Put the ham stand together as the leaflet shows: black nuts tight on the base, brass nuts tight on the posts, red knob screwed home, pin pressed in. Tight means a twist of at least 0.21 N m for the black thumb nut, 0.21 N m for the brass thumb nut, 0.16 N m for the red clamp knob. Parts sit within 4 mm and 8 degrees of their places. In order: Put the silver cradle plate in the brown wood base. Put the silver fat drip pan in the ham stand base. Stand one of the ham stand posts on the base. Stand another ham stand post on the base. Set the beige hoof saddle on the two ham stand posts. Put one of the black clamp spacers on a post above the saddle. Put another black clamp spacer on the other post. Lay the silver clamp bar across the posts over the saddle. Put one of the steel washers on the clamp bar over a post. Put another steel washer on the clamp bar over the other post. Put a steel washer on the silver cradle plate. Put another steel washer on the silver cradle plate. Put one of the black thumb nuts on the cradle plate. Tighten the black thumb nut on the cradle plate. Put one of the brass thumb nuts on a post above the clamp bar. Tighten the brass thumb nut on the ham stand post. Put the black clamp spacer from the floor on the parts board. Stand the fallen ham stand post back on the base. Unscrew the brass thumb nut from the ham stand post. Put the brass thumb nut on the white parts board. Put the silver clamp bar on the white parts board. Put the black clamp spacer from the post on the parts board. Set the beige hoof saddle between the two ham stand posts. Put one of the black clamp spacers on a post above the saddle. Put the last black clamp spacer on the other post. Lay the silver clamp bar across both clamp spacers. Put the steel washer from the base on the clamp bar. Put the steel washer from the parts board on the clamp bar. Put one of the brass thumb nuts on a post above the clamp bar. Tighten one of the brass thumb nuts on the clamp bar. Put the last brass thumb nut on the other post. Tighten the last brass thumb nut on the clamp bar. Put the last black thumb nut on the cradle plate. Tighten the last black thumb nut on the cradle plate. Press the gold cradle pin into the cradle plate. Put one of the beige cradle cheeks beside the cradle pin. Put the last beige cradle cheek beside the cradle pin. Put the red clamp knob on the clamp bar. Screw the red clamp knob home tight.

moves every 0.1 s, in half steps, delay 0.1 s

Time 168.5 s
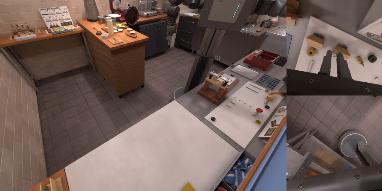C546 R554603513500600500502500600110e525512561 L763658419500600499433499426014e792550456

L376486570e461500469
L375496572e447508461
L375500572e432514455
L375502572e418520451
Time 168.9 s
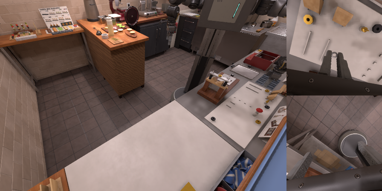C546 R554603512500600500502500600110e525512562 L739656433500600499433500426014e786549452

L375502572e408520449
L377502573e395522450
L375502572e381524453
L376504570e368524459
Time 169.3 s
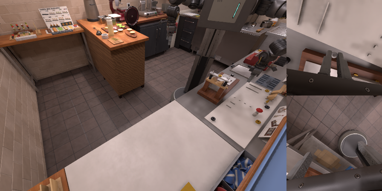C546 R554603512500600500502500600110e525512562 L715656446500600500433500426014e769553442

L378508571
L380512570
L392520564
L410528551
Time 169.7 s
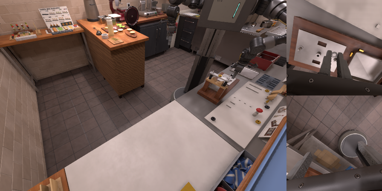C546 R553603512500600500502500600110e525512561 L691658460500600500433500426014e742558435

L446536532
L477536514
L497524501499500502500e494514504
L503510499
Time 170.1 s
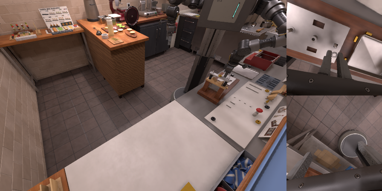C546 R553603513500600500501500600110e525512561 L681664465500600500433500426014e727566436

hold
hold
hold
L505502493
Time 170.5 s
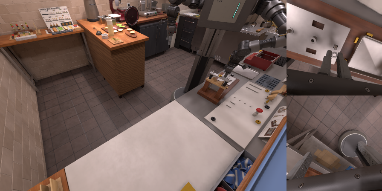C546 R554603512500600500502500600110e525512562 L681665465500600500433499426014e727566436

L512506487
L513510488
L509510493
hold
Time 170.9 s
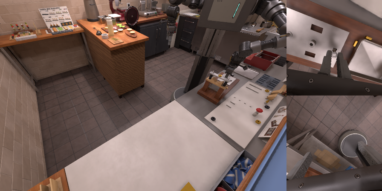C546 R554603512500600500502500600110e525512562 L683666464500600500433500426014e729566436

L501502498
hold
L502500501501500498500
hold
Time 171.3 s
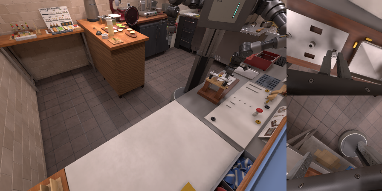C546 R553603512500600500502500600110e525512562 L683667463500600500433499426014e729567437

hold
hold
L498500499
L498502499499500502500
L498506499
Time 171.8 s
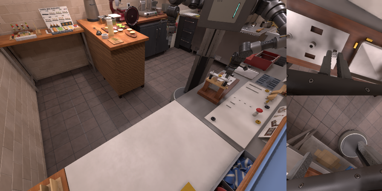C546 R554603512500600500502500600110e525512562 L683667463500600500433500426014e729567436

L500508500
L500508500
L500500500
hold
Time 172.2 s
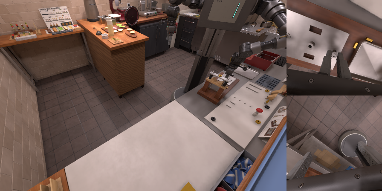C546 R554603513500600500502500600110e525512562 L683668463500600500433500426014e729568437

hold
hold
hold
hold
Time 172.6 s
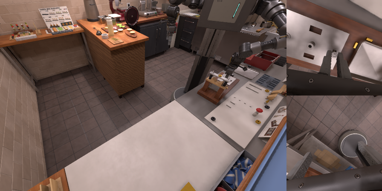C546 R553603512500600500502500600110e525512562 L683667463500600500433500426014e729567437

L500502500
hold
hold
L499500502
L499496502
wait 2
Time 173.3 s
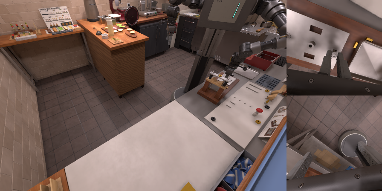C546 R554603512500600500502500600110e525512562 L683667463500600500433500426014e729568437

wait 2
L502502501
L502504501
L501506503
L501506503
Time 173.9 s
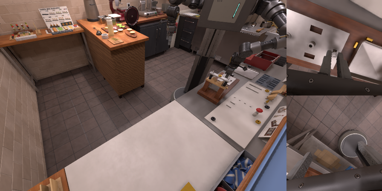C546 R553603512500600500502500600110e525512562 L683667463500600500433500426014e729568437

L499508502
L500498500
hold
hold
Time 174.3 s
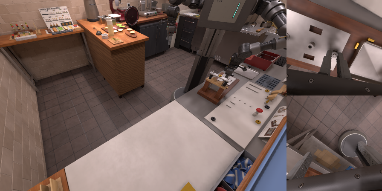C546 R554603512500600500502500600110e525512562 L683668464500600500433500426014e729568437

hold
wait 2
L500502500
L500504500
hold
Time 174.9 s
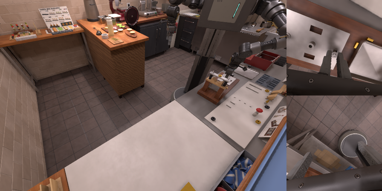C546 R554603512500600500502500600110e525512562 L683668463500600500433500426014e729568437

hold
hold
L500502500
L500506500
L500510500
